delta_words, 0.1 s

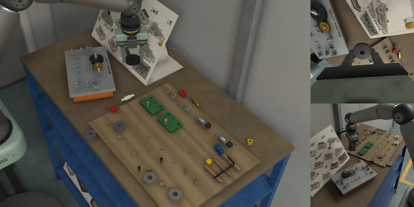R -78 893 1129, 1 100 0, 99 -1 10, 52. Base. Camera 1040, 0 71 71, 100 0 0

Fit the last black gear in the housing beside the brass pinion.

R left 54 up 8 away 8 cw 6 tipleft 1 close 9
